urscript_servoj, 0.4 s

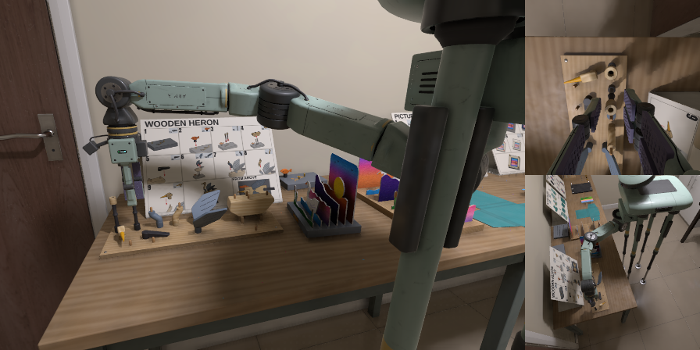R joints -35 105 -97 54 -73 93 -6, 531 587 104, -1 0 -100, 100 9 -1, 31. Torso joints 618. Base. Camera -156 398 364, 93 -19 -31, -20 -98 1
servoj([-0.6132, 1.8279, -1.6998, 0.9498, -1.2824, 1.6225, -0.1030])
rq_move(189)
set_torso([0.618])
set_base([0.000, 0.000, 0.0000])

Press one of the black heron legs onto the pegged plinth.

servoj([-0.6124, 1.8245, -1.7017, 0.9540, -1.2844, 1.6179, -0.1007])
rq_move(240)
